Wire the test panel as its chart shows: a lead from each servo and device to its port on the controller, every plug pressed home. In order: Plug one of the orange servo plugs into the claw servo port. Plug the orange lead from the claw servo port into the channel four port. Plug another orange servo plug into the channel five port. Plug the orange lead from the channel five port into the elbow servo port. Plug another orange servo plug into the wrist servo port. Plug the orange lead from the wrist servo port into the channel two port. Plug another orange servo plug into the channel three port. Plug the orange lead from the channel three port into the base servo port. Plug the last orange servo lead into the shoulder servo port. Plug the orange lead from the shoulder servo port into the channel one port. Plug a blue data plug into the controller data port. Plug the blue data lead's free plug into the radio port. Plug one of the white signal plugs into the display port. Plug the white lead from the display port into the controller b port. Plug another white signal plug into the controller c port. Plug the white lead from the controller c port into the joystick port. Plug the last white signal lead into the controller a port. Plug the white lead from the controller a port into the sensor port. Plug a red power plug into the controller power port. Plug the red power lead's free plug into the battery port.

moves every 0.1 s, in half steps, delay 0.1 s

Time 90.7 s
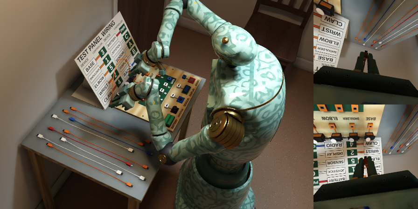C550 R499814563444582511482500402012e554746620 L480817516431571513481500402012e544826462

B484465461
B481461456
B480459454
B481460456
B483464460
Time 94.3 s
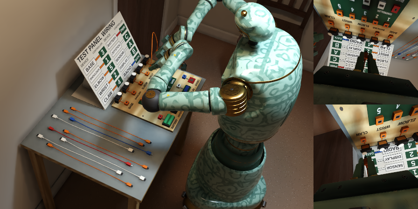C550 R531833621446580525457500410012e603758659 L523815574445580525458500409012e523785496

R494568502
R500542500 L502498500500500498500
R502520498
hold
hold
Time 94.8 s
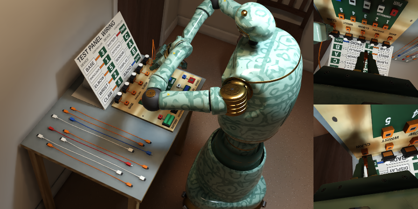C550 R529846621445580525458499409012e601769657 L524815574448582524458500409012e523783496

R498504502
R496510502
R498510500
R500508500
R502508500
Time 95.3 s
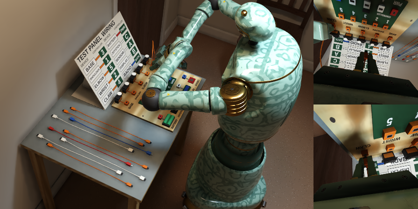C550 R529848621445580525458499409012e600770656 L524815574448582524458500409012e523783496

R502508500
R502506500
R502508500
R502512500
R502516500500500498500
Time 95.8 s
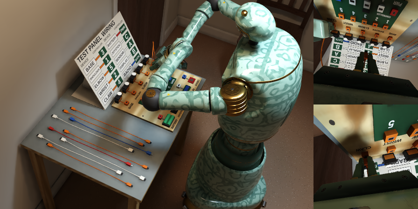C550 R529850621445579525458499409012e600771656 L524815574448582524458500409012e523783496

R504520500 L500500500
R504520500
hold
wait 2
R502506500
R502502500498500496510
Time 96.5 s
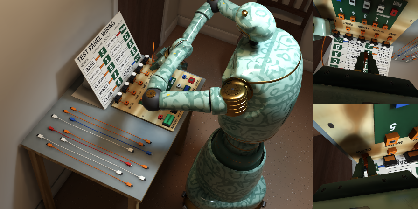C550 R529851621444579526458500409012e600773656 L524815574448582524458500409012e523783496

R502500500498500498508
R502500500500500498500
hold
R502496498
R506488496
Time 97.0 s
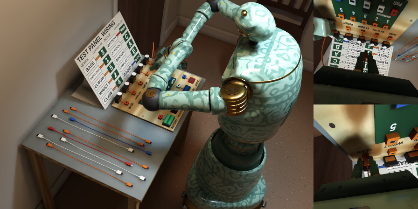C550 R529851622446580526458500409020e600773656 L524815574448582524458500409012e523783496

R514474492e504480506
R524450492498500498500e510462512
R532426492496500494500e518444518
R532406496494502488500
R530392500492502482500
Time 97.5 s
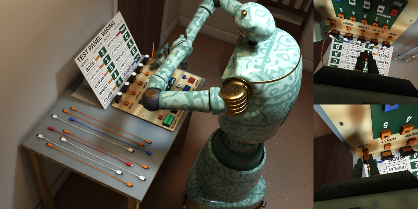C550 R534841620447581524458500409020e602765658 L524815574448582524458500409012e523784496

R528386504492500480500
R528386510492500482500 L504500504
R532394524494500484500 L516506520
R533406541494500488500 L527514538
R533422554496502492500 L537528557
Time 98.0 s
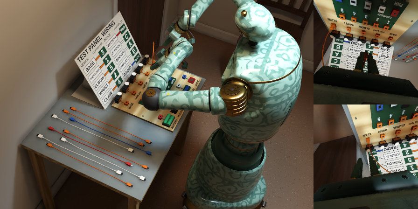C550 R542813622460590519458500409020e613745662 L525816576448582524458500409012e523784499

R531440560 L539544565
R523462546 L525566552
R514478528 L507584534
L496590518502502500500
R502496502 L492580508
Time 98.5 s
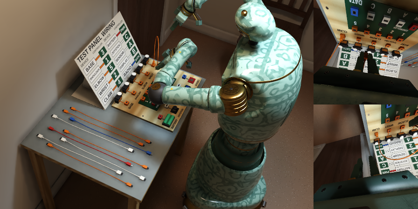C550 R549799634463591517458499409020e628742667 L532830589448582523458499409012e530792511

L494558502
L498534500
L502516498
R500500500
hold
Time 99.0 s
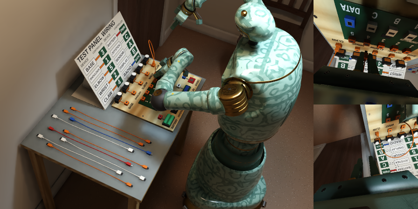C550 R549798635463591517457500410020e628741667 L531844590448582524458500409012e533799510

L500498500
hold
hold
hold
L506512500
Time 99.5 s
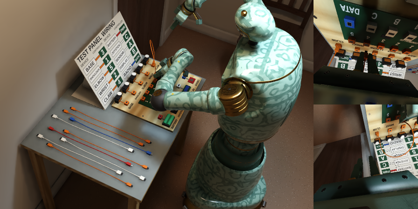C550 R549799635463591517457500410020e628741667 L531844590448582524458500409012e533799510

L510522500
L508520498
L504512498
L502508500
L502508500
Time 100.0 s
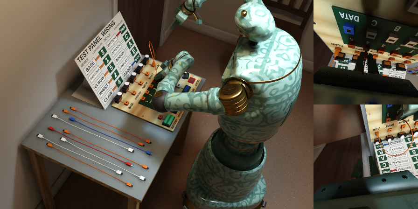C550 R549799635463591517457500410020e628741667 L532848590448582524458500409012e534801510

L500508500
L500510498
L500512498
L500518498
L500522498
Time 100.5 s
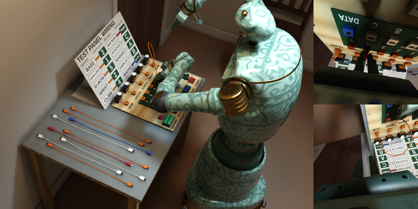C550 R549798635463591517457500410020e628741667 L532849590447581525458500409012e534802510

L500518498
L500514498
hold
hold
L500508498
L502502498498500498510
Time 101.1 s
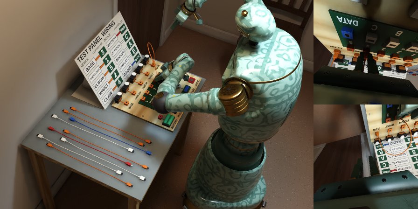C550 R549798635463591517457500410020e628741667 L532850590447581525458500409012e535803509

L502500498498500498508
hold
hold
hold
L506490496
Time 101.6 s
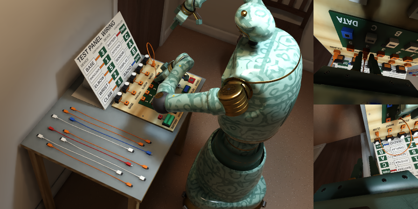C550 R549798635463591517457500410020e628741667 L533850590448582524458500409020e535803510

L514474494
L522448490500500502500e492484504
L526426488502500504500e488474508
L522404490502500504500e486466512
L516390492502500506500e484454520
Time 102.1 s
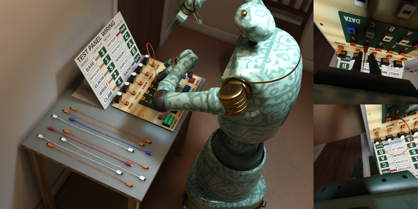C550 R549798635463591517457500410020e628741667 L536840588447581525457500409020e533800510

L512382496504500508500e480438526
L510382496504498510500e474404528
L508386496504498508500e470362524
L508394496502500508500e478342518
L506422496e490374508
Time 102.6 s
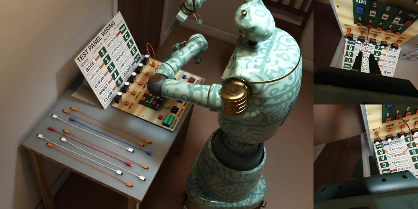C550 R549798635463591517457500410020e628741667 L539810587442576528457501410020e527778515

L504450496500498502500e500424504
L502476498e500466502
L502492500
L500498500
hold
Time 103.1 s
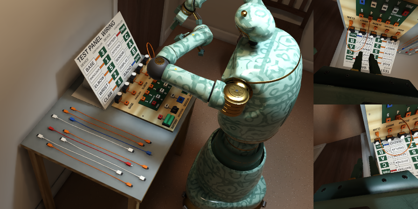C550 R549799635463591517457500410020e628742667 L541799587440575528458500409020e526759517

hold
B502502502
B504506504
B507510507
B511514511
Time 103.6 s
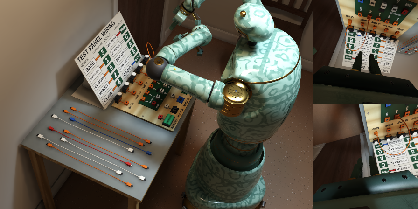C550 R546799633463591517458500409020e626742666 L538799585439575527458500409020e525759515

B514517514
B516521516
B518524518
B520527520
B522529522
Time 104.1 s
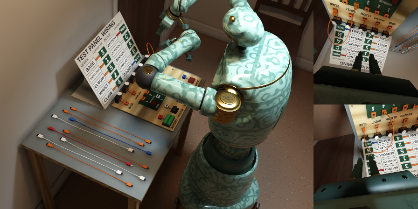C550 R528798620462591515463500407020e608742659 L523799572438575524464500407020e515759503

B523530523
B523532524
B523532524
B523531523
B523530522
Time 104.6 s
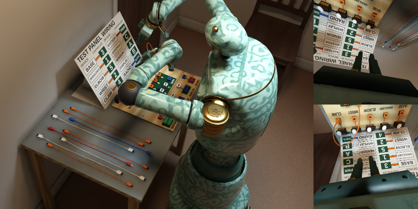C550 R503798600461591511472500404020e579742645 L502799551436575519472500404020e500759482

B522528521
B520526520
B517524518
B515521515
B513517513
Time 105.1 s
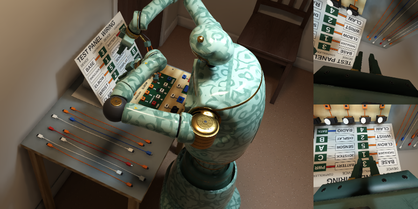C550 R483799580460591509479500402020e555742631 L486799532435575514479500402020e488759462

B510513510
B507508507
B504504503
hold
hold
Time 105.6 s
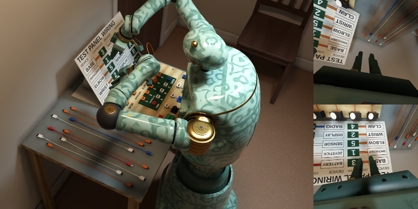C550 R476799573460591507481500402020e545742624 L480799524435575512482500402020e483759453

hold
hold
R506504488500502496500 L490504488492508502500
R512510472498502488500 L476508474484520504500
R523518448496504480500 L455518453472534508500
R531528426492506472500 L437524437460548513500
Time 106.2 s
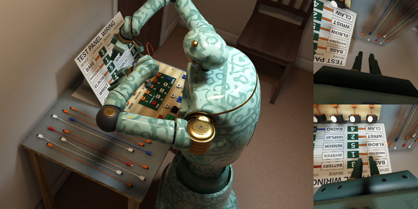C550 R477800571463593507480500402020e542741623 L478800522434574512475494403020e483762450

R537534415493508466500 L425530425450556515500e508580398
R539536411491508462500 L421532419446560517500
R541536409491508462500 L419532417444562517500
R541536409491508464500 L419532419444562519500
R541536409489508464500 L417532423442562521500
